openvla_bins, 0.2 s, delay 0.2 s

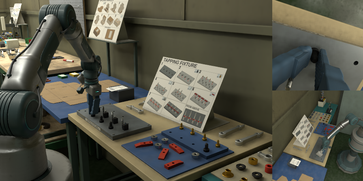R -214 105 1529, -2 94 34, -54 -29 79, 12. Base. Camera 560, -3 -96 -28

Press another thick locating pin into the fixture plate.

128 125 128 128 128 128 76 128 128 128
